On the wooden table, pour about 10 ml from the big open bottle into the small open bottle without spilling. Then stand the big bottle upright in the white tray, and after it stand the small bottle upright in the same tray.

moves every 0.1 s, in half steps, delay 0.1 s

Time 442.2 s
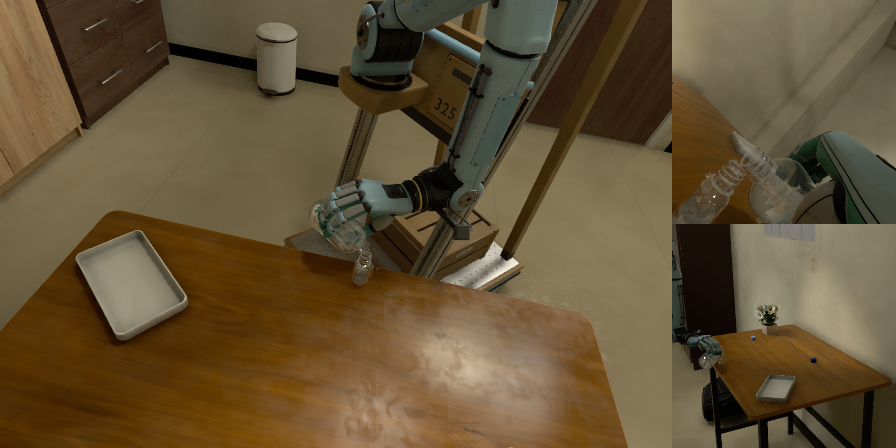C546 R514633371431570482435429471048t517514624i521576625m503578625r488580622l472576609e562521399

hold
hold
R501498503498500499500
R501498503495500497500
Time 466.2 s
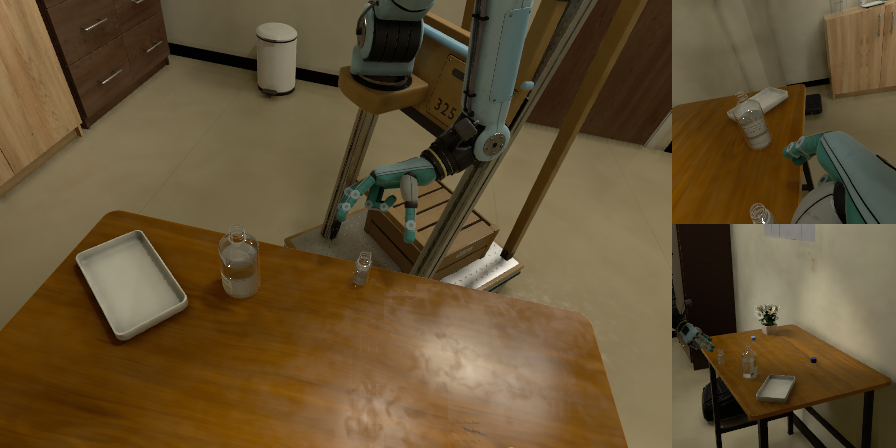C546 R528623368472564429407500537096t515488623i523606624m506606625r490540566l478539560e551501416

hold
hold
hold
hold
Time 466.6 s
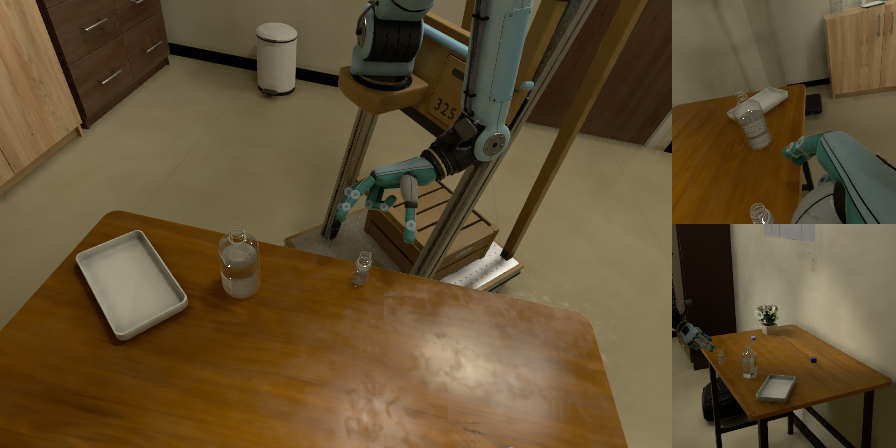C546 R528623368472564429407500537096t515488623i523606624m506606625r490540566l478539560e551501416

hold
hold
hold
hold
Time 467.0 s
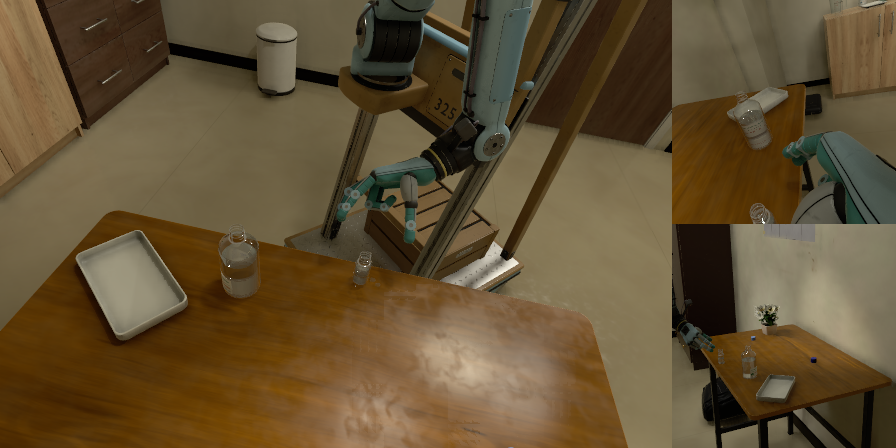C546 R528623368472564429407500537096t515488623i523606624m506606625r490540566l478539560e551501416

R501502498t500504501i500497501m500499500
R499506497t500510502i500491502m500496500
R499514494t500513502i500488501m500492500
R498520492t500513501i500488500m500490500
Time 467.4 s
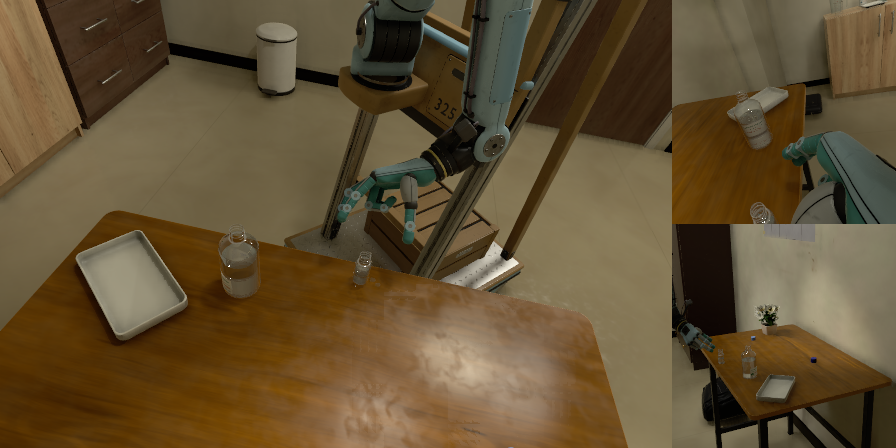C546 R528623368472564429407500537096t515492624i523602625m506605625r490540566l478539560e551502415

R497528491t500510500i501490500m500490500
R496532488t500503500i501496500m500490500
R495536487t500503500i500497500m500495500
R493536486m501495500
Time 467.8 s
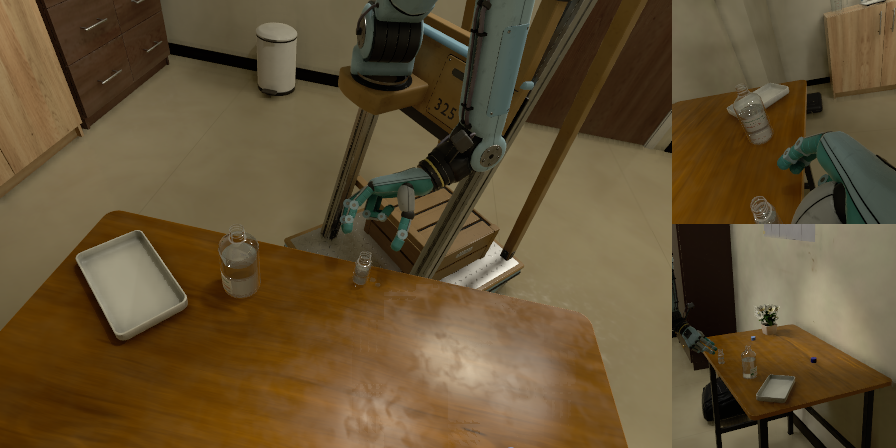C546 R527627366472564429407500537070t515505625i524588625m506592625r490540566l478539560e551506411

R493536486t500504500m500499500l501501499
R494534484t501512499i500494500m500495499r500500498l501501498
R494532484t500499500i500499500m500499500r500499500l500500499
R494530484t500497500i500501500m500499500r500500501
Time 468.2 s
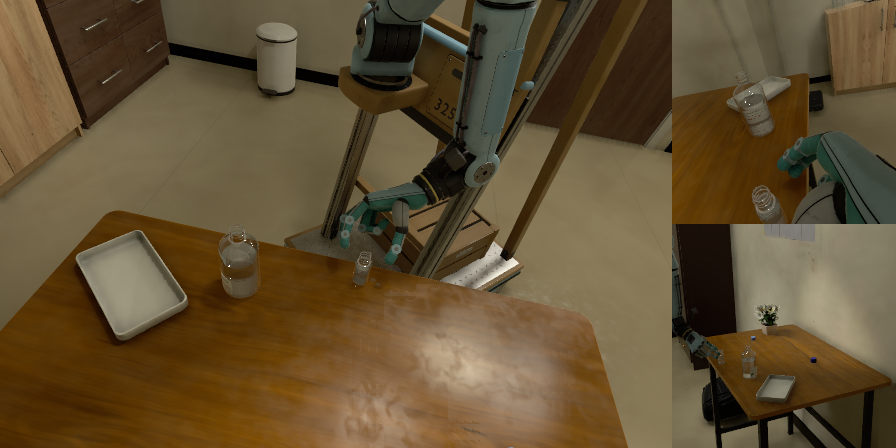C546 R526634364472564429407500537061t515510625i524585625m506588625r490540566l479539559e551511405

R493526486r500500501l500500501
R495522487
R495518489t500499500
R497514491
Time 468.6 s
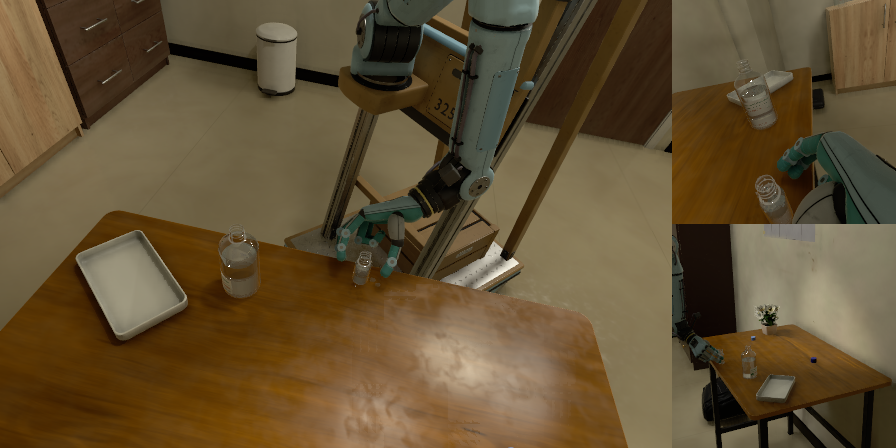C546 R525639361472564429407500537064t515508625i524586625m506587625r490540566l478539560e551516401

R497510493
hold
R501502498
hold
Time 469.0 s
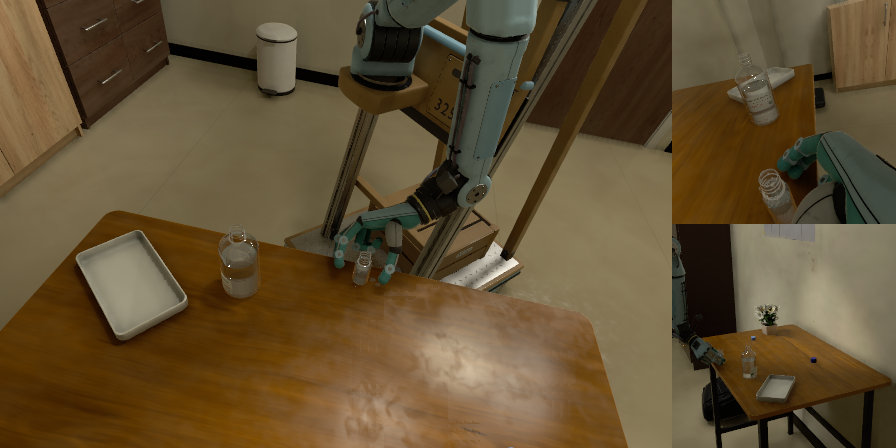C546 R524641359472564429407500537064t515507625i524586625m506587625r490540566l479539560e551518399

hold
hold
Rt500501500i500498500m500498500
Rt500504500i500495500m500495500
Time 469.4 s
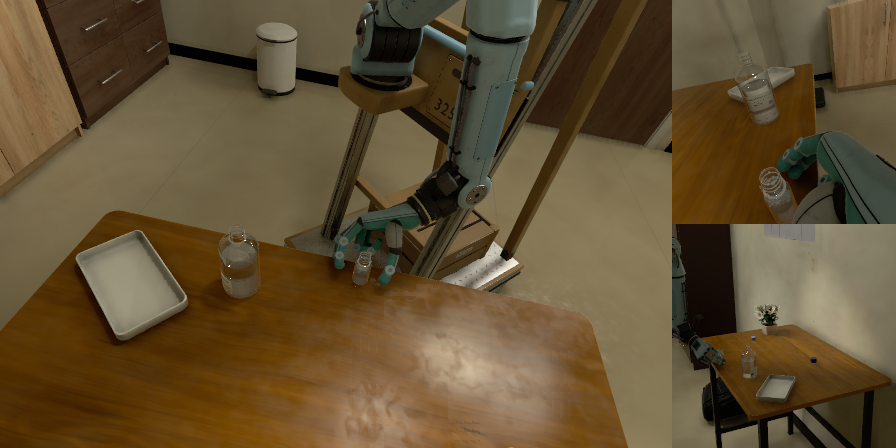C546 R525641359472564429407500537064t515507625i524586625m506587625r490540566l479539560e551518399

Ri500495500m500495500
Rt500504500i500495500m500495500
Rt500504500i500495500m500495500
Rt500504500i500495500m500495500
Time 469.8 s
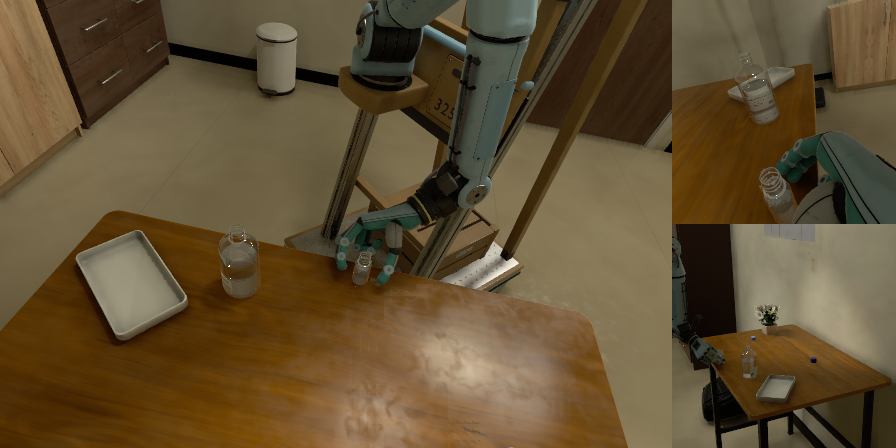C546 R525641359472564429407500537055t515511625i524581625m506581625r490540566l479539560e551518399

Rt500504500i500495500m500495500
Rt500504500i500495500m500495500
Rt500504500i500495500m500495500
Rt500504500i500495500m500495500
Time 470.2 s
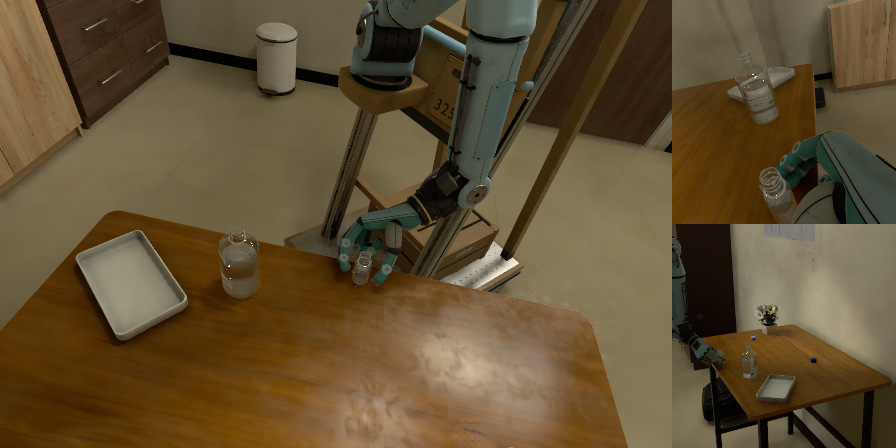C546 R525641359472564429407500537044t515516625i524574625m506575625r490540566l479539560e551518399

Rt500505500i500495500m500495500
Rt500505500i500495500m500495500
Rt500505500i500495500m500495500
Rt500505500i500495500m500495500
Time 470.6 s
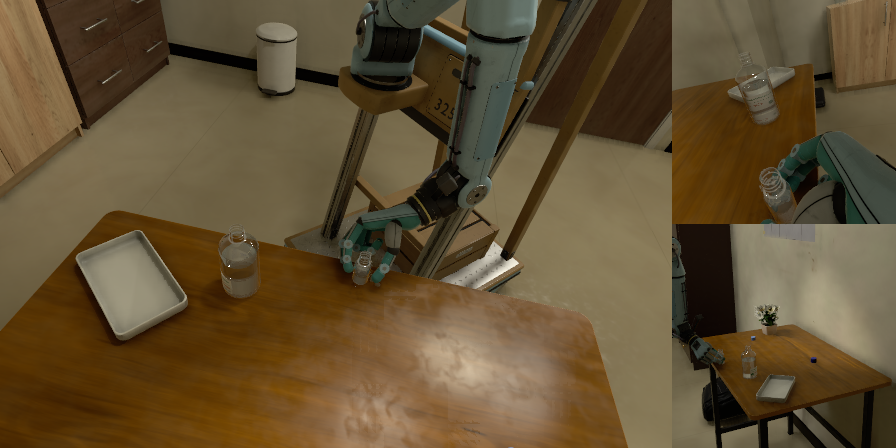C546 R525641359472564429407500537032t515521625i524568625m506568625r490540566l479539560e551518399

Rt500505500i500495500m500495500
Rt500506500i500495500m500495500
Rt500501500i500495500m500501500
Rt500506499i500498499m500498499
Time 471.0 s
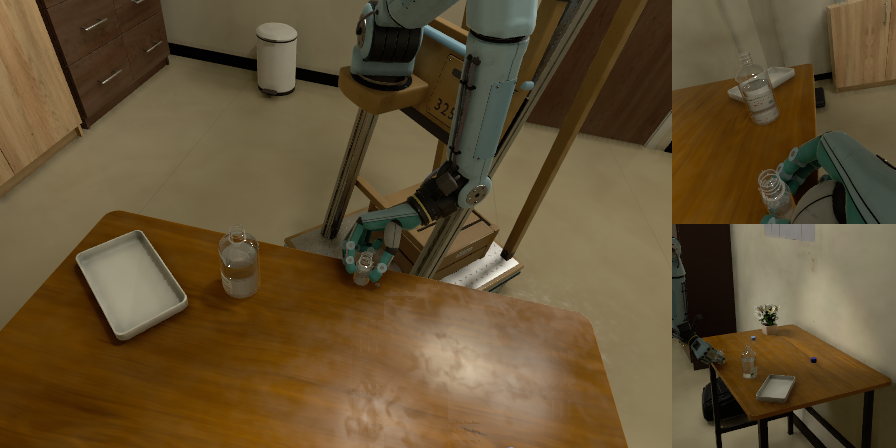C546 R525641359472564429407500537024t515525625i524562626m506564626r490540566l479539560e551518399

Rt500511497i499497498m500495498r500501498l500500498
Rt500512497i499497498r500500497l501500497
Rr500500497
Ri499495499m500494498r500500497l501501497
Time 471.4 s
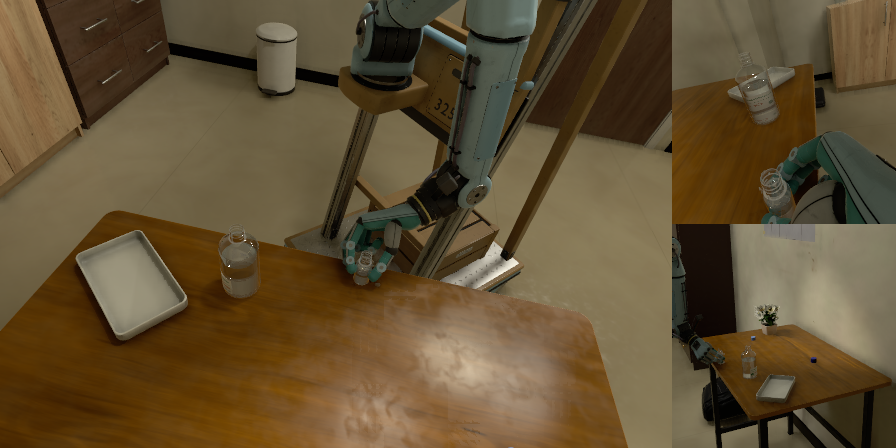C546 R525641359472564429407500537022t515526625i524562625m506564626r490540564l479539558e551518399

Rr500500497
Rr500500497l500500498
Rr500500497l500500498
hold
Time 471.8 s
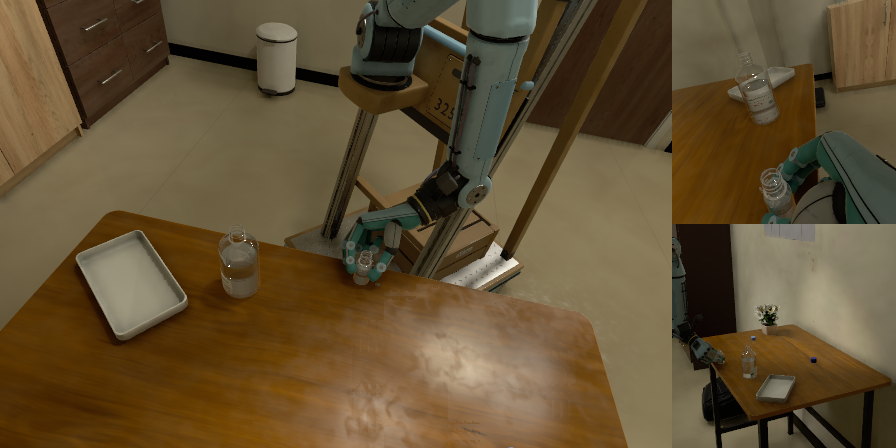C546 R525641359472564429407500537022t515526624i523562625m506564626r490540561l479540555e551518399

Rr500501497l500501498
hold
hold
Rt501511498i500494499r500501499l500501498
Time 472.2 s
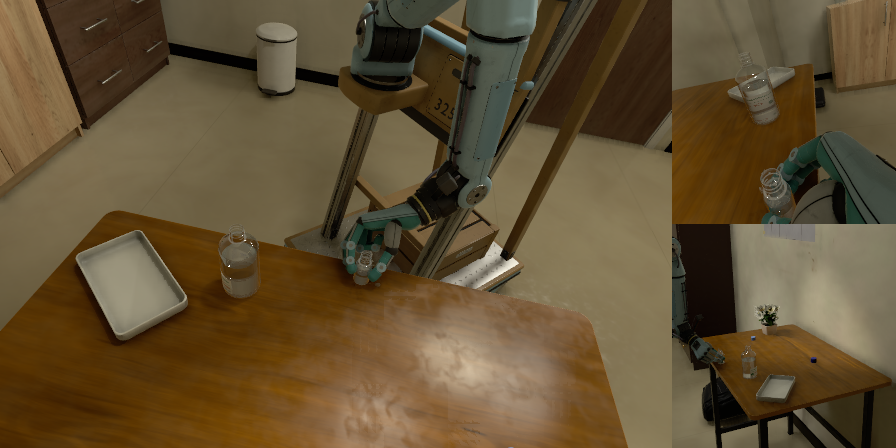C546 R525641359472564429407500537022t515526624i523562625m506564626r490541558l478541552e551518399

R501496503
R501492503t501512497i499494498r499501499
R501488503m500493498r499501499
R499486502i499494498
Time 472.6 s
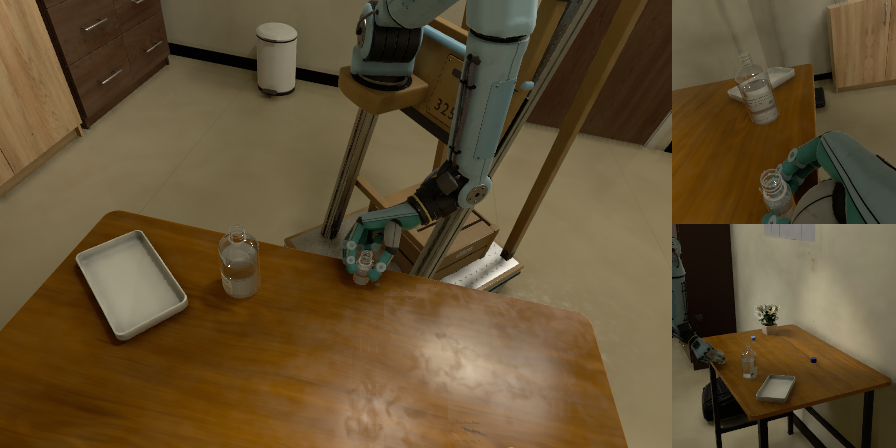C546 R525641359472564429407500537021t515526625i524561626m506564626r490542556l478542551e551518399

R499484502
R499480502
R498476503
R495472504
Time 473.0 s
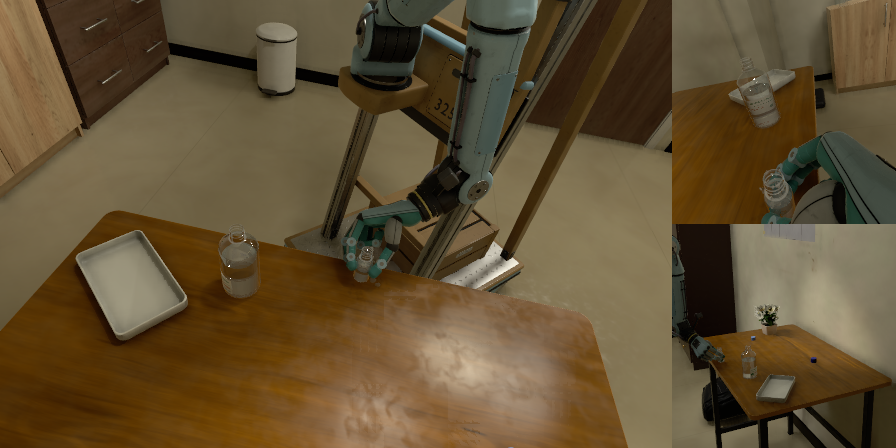C546 R524639359472564429407500537021t515526625i524561625m507564626r490542556l478542551e551516401

R491470503
R489468502
R488466504
R484464506
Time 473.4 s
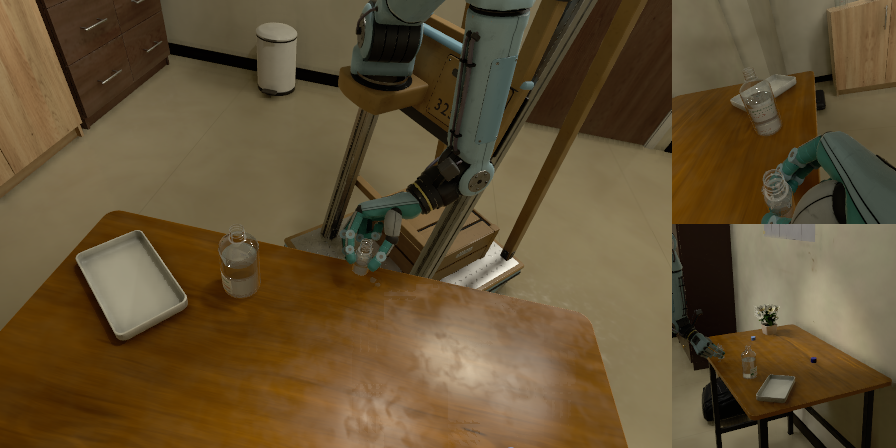C546 R523634359472564429407500537021t515526625i524561625m507564626r490542556l478542551e549512404

R479460505
R477458506
R476458503502500501500
R472458505504500501500
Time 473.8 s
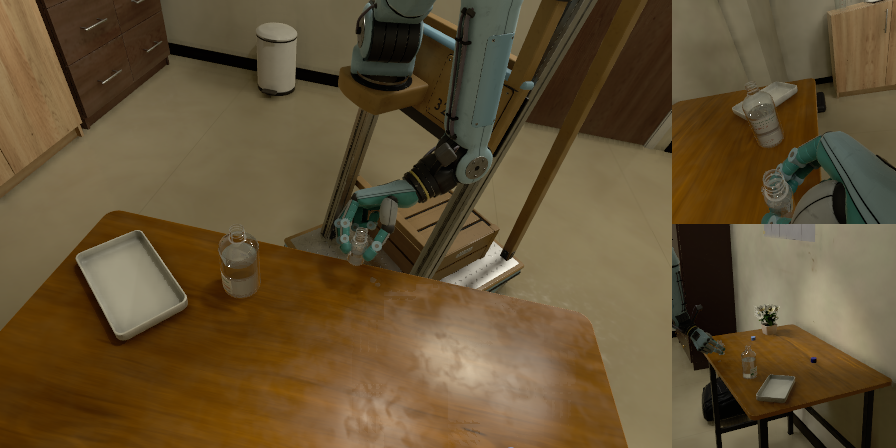C546 R520628360472564429407500536021t515526625i524561625m507564626r490542556l478542551e547506409

R468458508508500503500
R463456511509500504500
R461458512511500505500
R456458511513500506500
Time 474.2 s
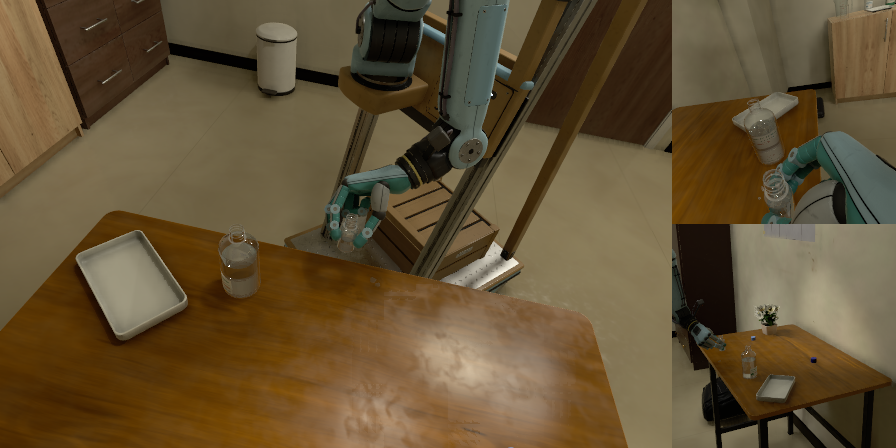C546 R515621361471566431407498536021t515526625i524561625m507564626r490542556l478542551e543501416

R453460509514500507500
R451462505516498508500
R450464502519498511500
R448466501521498512500
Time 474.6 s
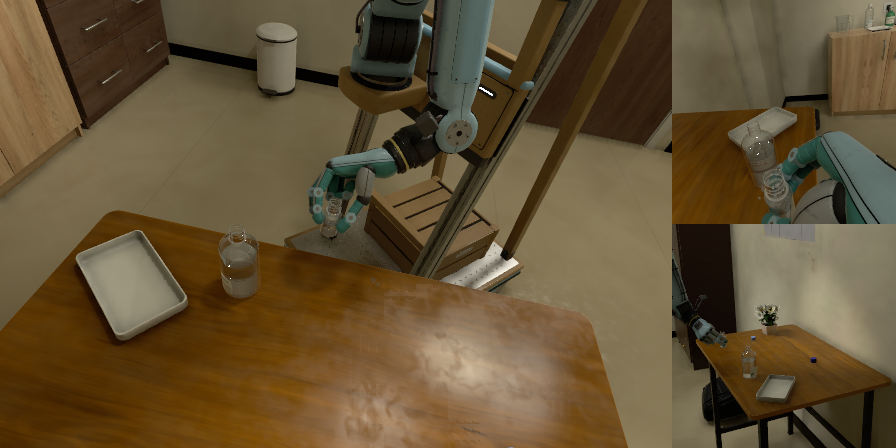C546 R507615363469571436407491536021t515526625i524561625m507564626r490542556l478542551e539496422

R448468501524498511500
R447470503525500512500
R446470502527500513500
R448474501529498515500
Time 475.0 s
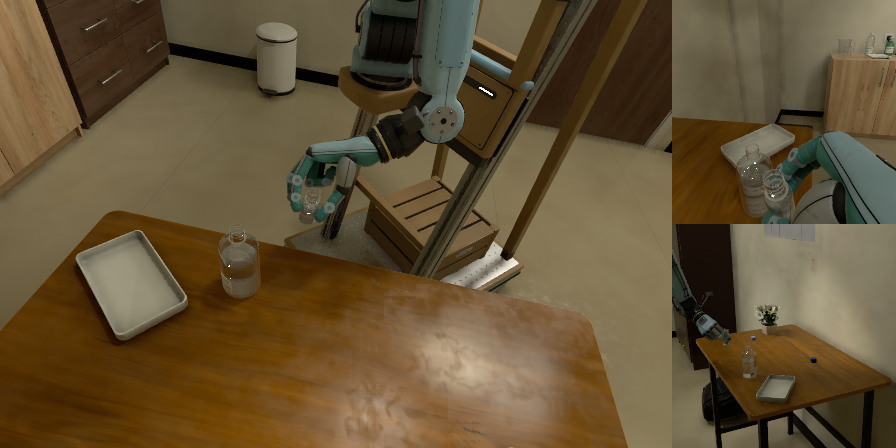C546 R498610363465577446407481533021t515526625i524561625m507564626r490542556l478542551e536493426

R450476500529498515500
R452482499529498515500
R455484496530498516500
R456488497530498516500
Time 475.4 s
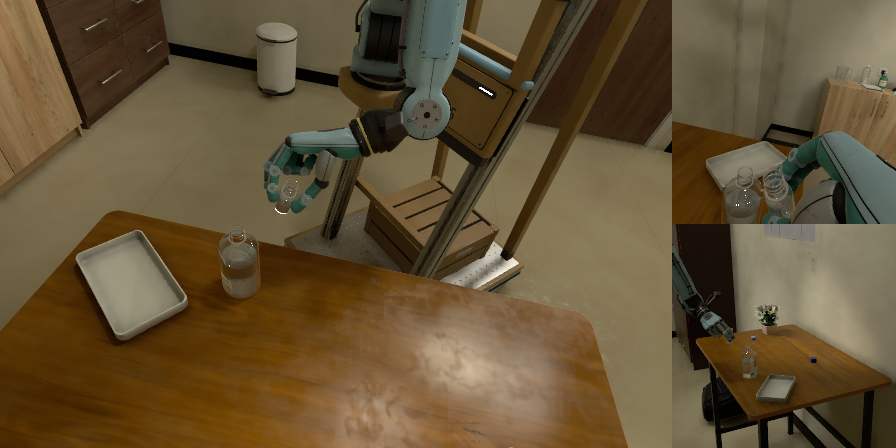C546 R489606363459581459409468527021t515526625i524561625m507564626r490542556l478542551e534493427

R457492495530498516500
R460496495530498516500
R463498494530498516500
R467500495529498515500
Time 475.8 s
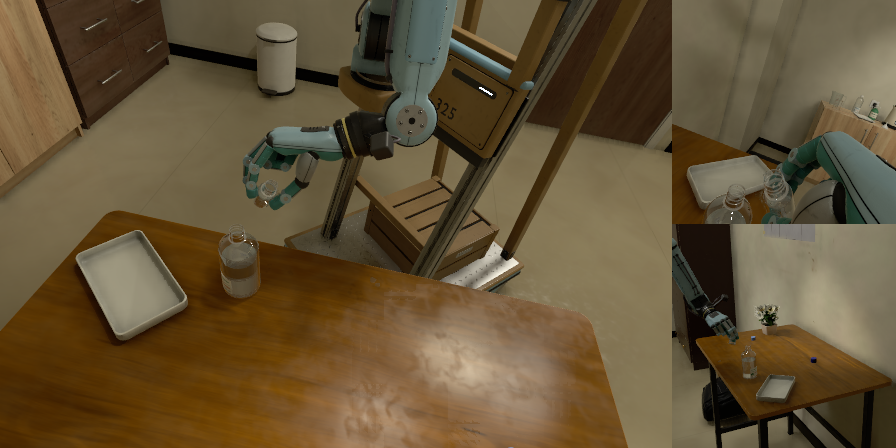C546 R481605363452584473412456519021t515526625i524561625m507564626r490542556l478542551e532495424

R469502496529498515500
R472504495527498513500
R473506494525498512500
R475506495524498511500
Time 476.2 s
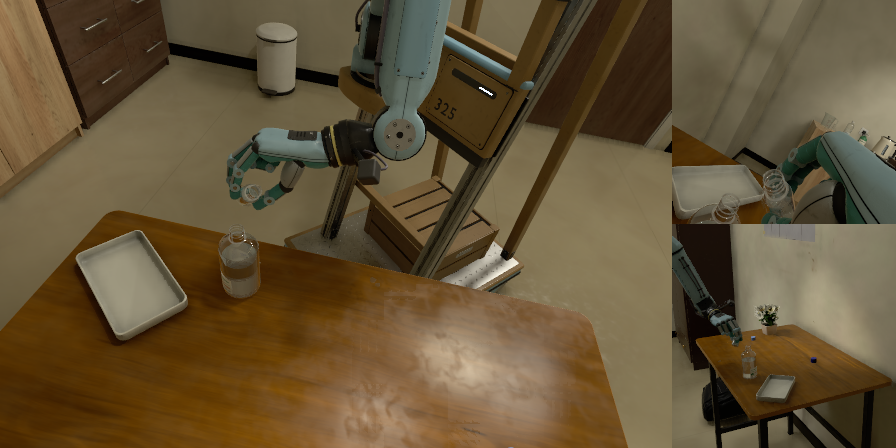C546 R476606362445583487416446510021t515526625i524561625m507564626r490542556l478542551e531498419

R477506494524500511500e503522471
R480508494521500512500
R485506494519498511500
R487506494518498510500
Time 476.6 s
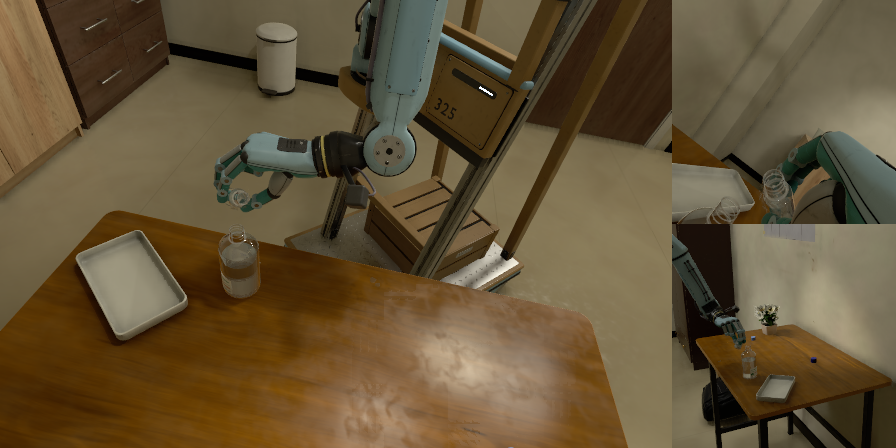C546 R471607362440580498420440502021t515526625i524561625m507564626r490542556l478542551e531501414

R491506496516498508500
R492508497514500507500
R495508497513500506500
R497508498511500505500
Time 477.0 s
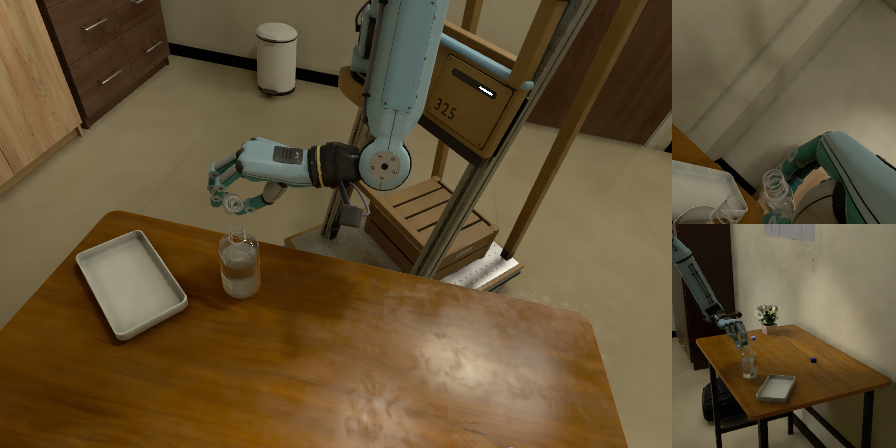C546 R469609361436577505423436495021t515526625i524561625m507564626r490542556l478542551e531505411

R497508498511498505500
R498506499
R500504500507498504500
R500502500505500503500
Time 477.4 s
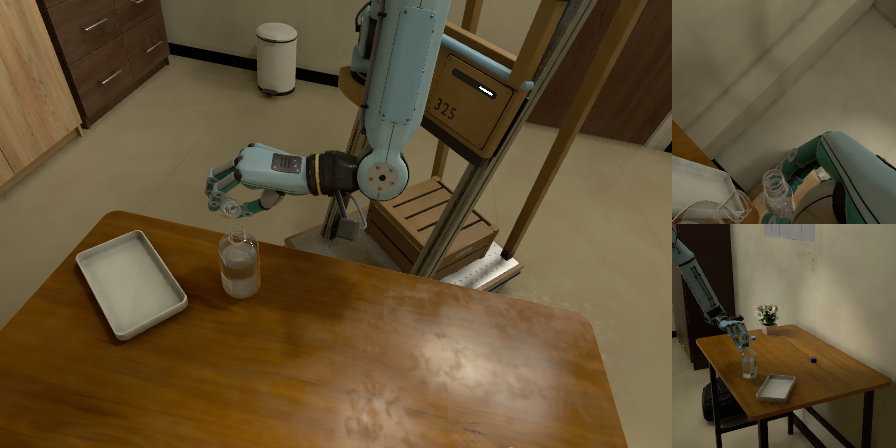C546 R468610360434575510425435490021t515526625i524561625m507564626r490542556l478542551e531507408

R499502502
R499500502503500502500
R502500501
hold
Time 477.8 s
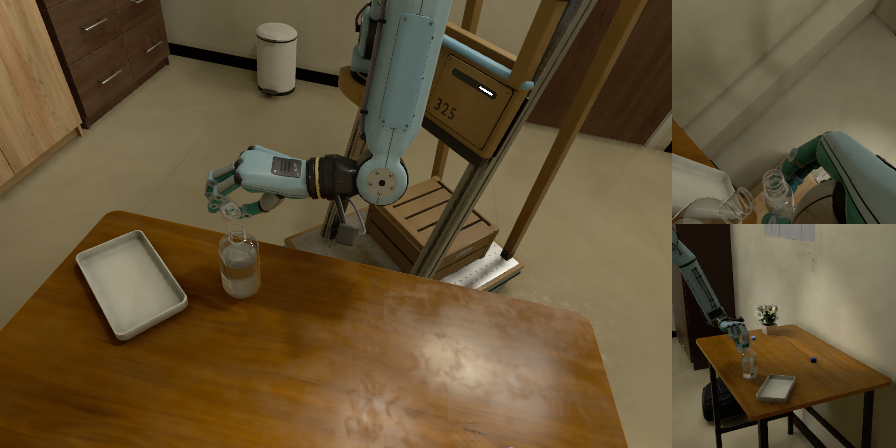C546 R468611360433573512426434488021t515526625i524561625m507564626r490542556l478542551e532508407

R502498501500500500500
hold
hold
hold
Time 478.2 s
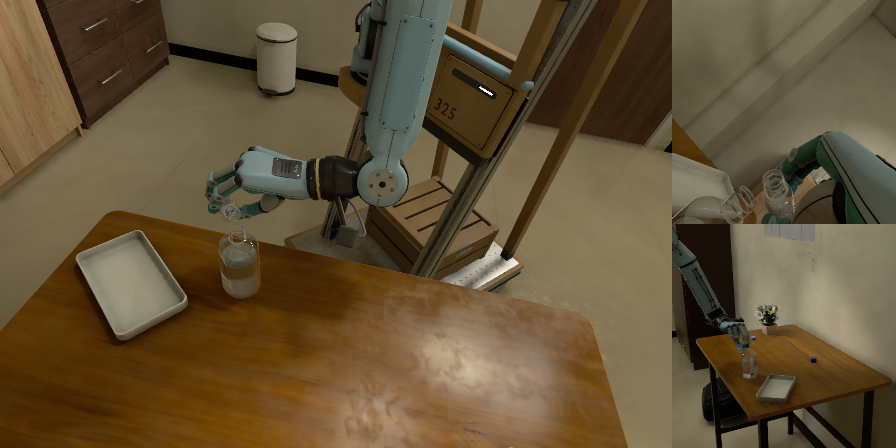C546 R468611360433573512426434488021t515526625i524561625m507564626r490542556l478542551e532508407

hold
hold
hold
hold
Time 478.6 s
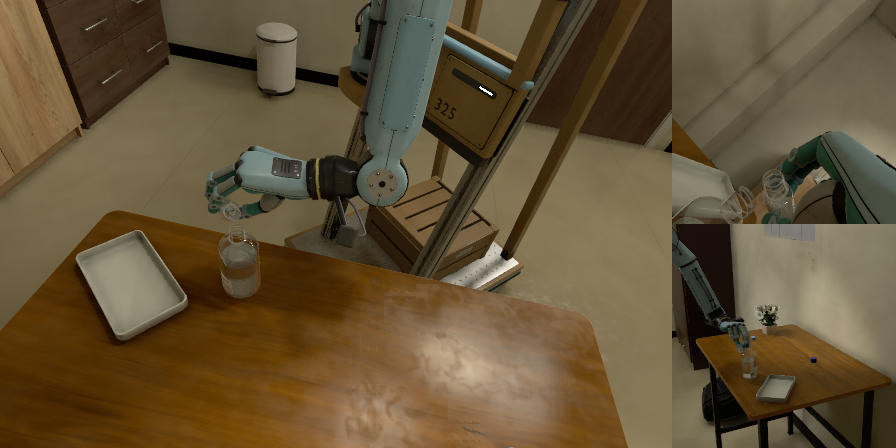C546 R468611360433573512426434488021t515526625i524561625m507564626r490542556l478542551e532508407

hold
hold
R501498503502500501500
R501498503503500502500
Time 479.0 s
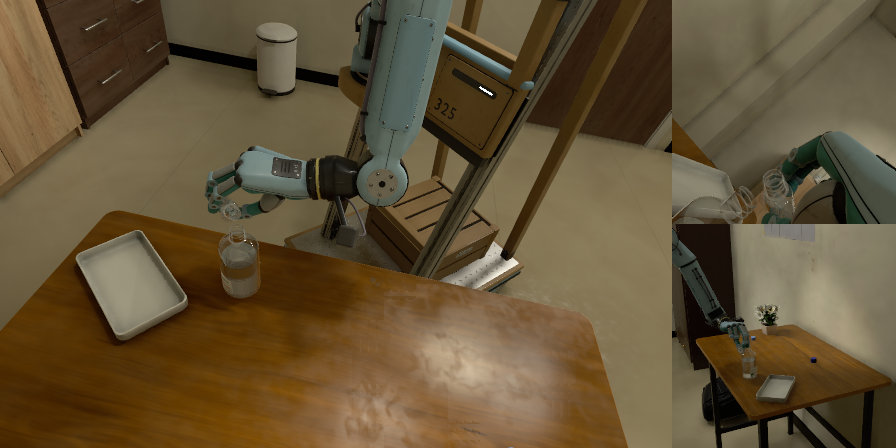C546 R468611360433573512426434488021t515526625i524561625m507564626r490542556l478542551e532508407

R501500503505500503500
R500500500505500503500
R500500500507500504500
R502500501507500504500
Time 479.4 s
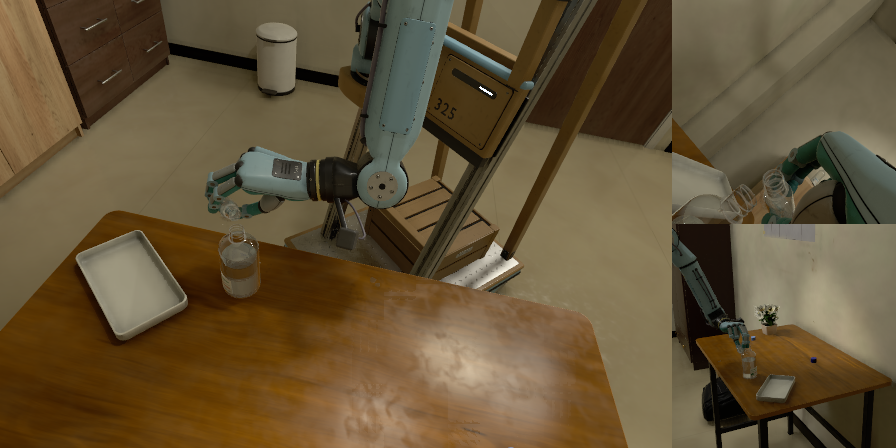C546 R468611361432572514427433486021t515526625i524561625m507564626r490542556l478542551e532509406

R501500503507500504500
R502500504507500504500
R501500503508500506500
R501500503508500506500
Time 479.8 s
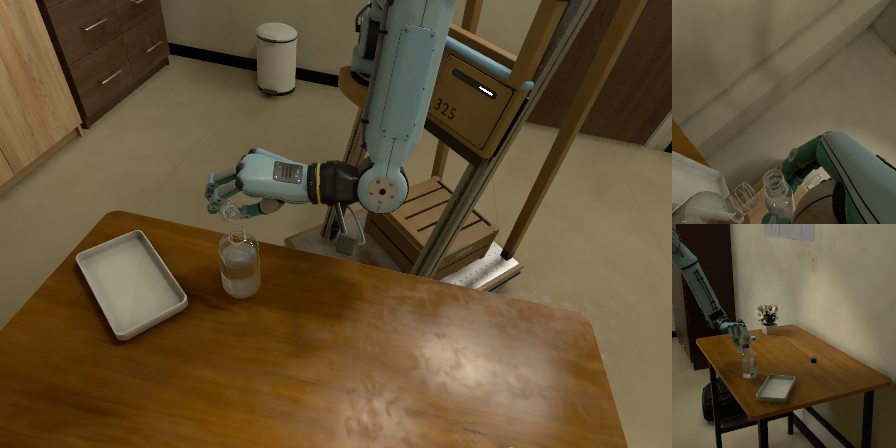C546 R468611361430569516429432484021t515526625i524561625m507564626r490542556l478542551e532510405

R499500502508500506500
R501500503507500504500
R502500501507500504500
R502500501507500504500
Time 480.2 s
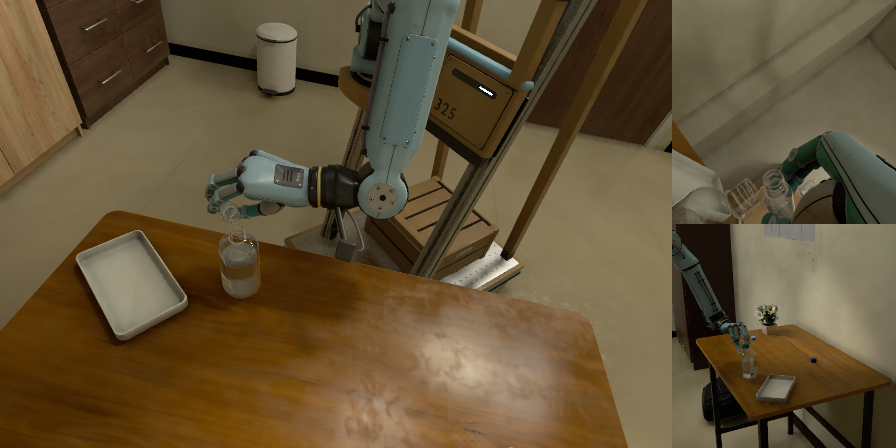C546 R468612361428566520431431480021t515526625i524561625m507564626r490542556l478542551e533512403

R500500500505500503500
R500500500505500503500
hold
hold
